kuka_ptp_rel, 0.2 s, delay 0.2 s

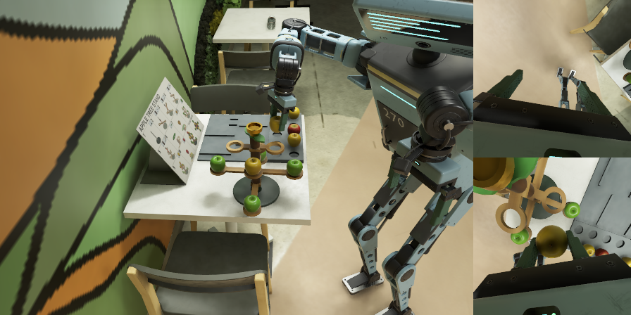R joints 126 69 -99 131 -93 85 60, 406 -294 982, 16 0 -99, 4 -100 1, 53. L joints 4 132 33 102 129 -88 31, 435 349 1177, 0 0 -100, 0 -100 0, 110. Torso joints 430. Base. Camera 963 743 1749, -28 -74 -61, -92 39 -5

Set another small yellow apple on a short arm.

R: PTP_REL {A1 -0.42, A2 -3.08, A3 0.50, A4 -1.52, A5 -0.19, A6 -0.20, A7 0.04}
R: GRIP(43.4)
